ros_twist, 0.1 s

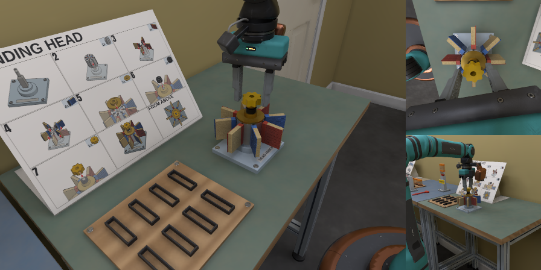R 403 346 138, 0 0 -100, 80 61 0, 48. Camera -6 640 408, 74 -33 -59, -43 -90 -4

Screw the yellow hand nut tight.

twist: {linear: {x: -0.006, y: 0.008, z: -0.009}, angular: {x: 0.05, y: -0.04, z: 1.96}}
gripper: {position: 0.048}
